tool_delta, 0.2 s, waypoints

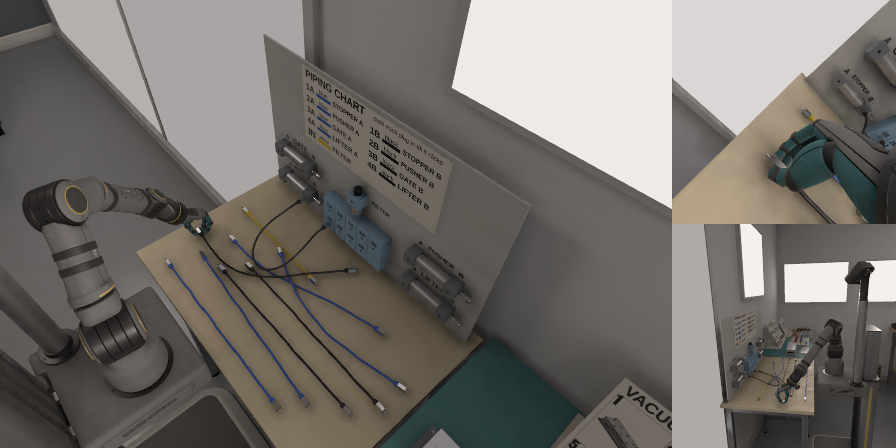R -402 1044 878, -5 100 -2, 79 5 61, 10, tips 12 29 104, 17 52 105, 4 52 105. Base. Camera 1058, 0 75 66, 100 -1 0

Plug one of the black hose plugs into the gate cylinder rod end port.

R500500494500500500490t501513496i500494498m500497498 B500500500
